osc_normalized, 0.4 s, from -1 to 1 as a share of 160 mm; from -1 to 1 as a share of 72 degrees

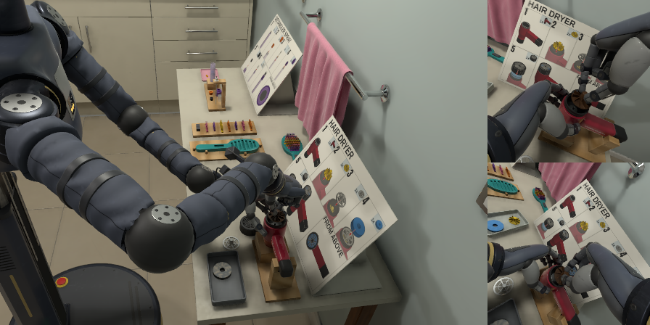R 567 -237 177, 0 0 -100, 89 46 0, 0, tips 15 36 124, 16 57 125, 7 45 62, -10 43 56, -22 42 51. L 564 -230 111, 35 -76 -54, -91 -41 0, 54, tips 15 -13 124, 21 -82 125, 4 -82 125, -13 -77 122, -28 -78 109. Base. Camera 229 -886 909, 27 73 -63, 95 -30 6

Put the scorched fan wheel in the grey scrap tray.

[-0.005, 0.006, 0.025, 0.000, 0.000, 0.000, 1.00, -0.006, -0.018, 0.002, -0.007, 0.021, 0.002, 0.000, 0.000, 0.000, 0.000, 0.000, 0.000, 0.000, 0.000, 0.000, 0.000, 0.000, 0.000, 0.000, 0.000, 0.000, 0.16, -0.007, 0.181, 0.039, 0.005, -0.101, 0.014, -0.002, -0.057, 0.012, -0.003, -0.011, 0.006, 0.000, 0.000, 0.000, 0.000, 0.000, 0.000]
